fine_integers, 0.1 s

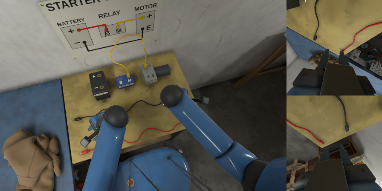R 342 -221 91, 3 -51 -86, 96 -23 17, 35. L 345 192 88, 10 50 -86, -94 -23 -24, 35. Base. Camera 174 52 767, 36 -14 -92, -31 -95 2
34214,-22134,9102,21270,16048,-4086,3503,34487,19183,8757,-21271,15648,3093,3490,0,0,0

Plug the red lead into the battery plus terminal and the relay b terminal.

31349,-23446,8202,19231,16550,-6239,3503,32054,22452,8050,-18984,16565,5735,3490,-6,1,0
